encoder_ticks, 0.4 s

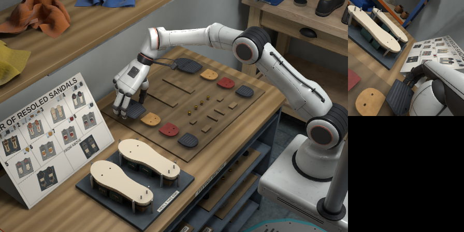R joints -1 53 60 20 75 -129, 780 150 898, 14 -1 -99, 3 100 -1, 87, tips 22 11 177, 34 119 178, 9 120 178, -14 58 85, -30 58 76. Torso joints 516. Base. Camera -233 1222 2130, 45 -60 -66, -79 -61 2
2031,2652,2733,2280,2898,585,87,22,11,177,34,119,178,9,120,178,-14,58,85,-30,58,76,516,0,0,2048

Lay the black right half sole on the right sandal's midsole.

1953,2510,2924,2333,2798,637,73,22,20,176,34,116,178,9,115,178,-15,60,80,-31,59,72,516,0,0,2048
